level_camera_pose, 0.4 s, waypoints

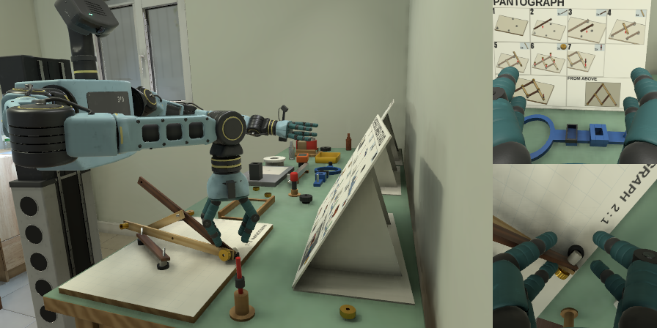R -48 285 687, -1 100 -1, 98 1 20, 36, tips 18 -26 131, 19 26 131, -19 26 131, -19 -28 132. L 237 160 1337, 93 12 -35, -35 0 -94, 112, tips 19 66 131, 19 -66 131, -19 -66 131, -19 66 131. Base. Camera 326, -1 20 98, 100 5 0
R488571422499600499598501520036t500500500i500500500m500500500r500500500 L559540584593512465465500406112t500500500i500500500m500500500r500500500 B500500500

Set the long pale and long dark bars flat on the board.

R488570422500600500598500519036r500505499 L559540584593513465465500406112 B500500499
